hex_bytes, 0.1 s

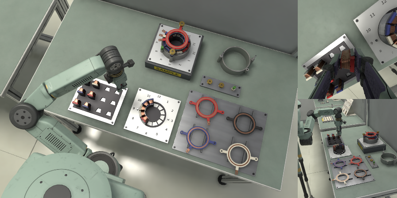R -135 1047 416, -1 100 0, 58 1 -82, 29. Base. Camera 1193, 0 95 31, 100 0 0

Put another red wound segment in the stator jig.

8518AA8017FD7F65ABD4E800800800
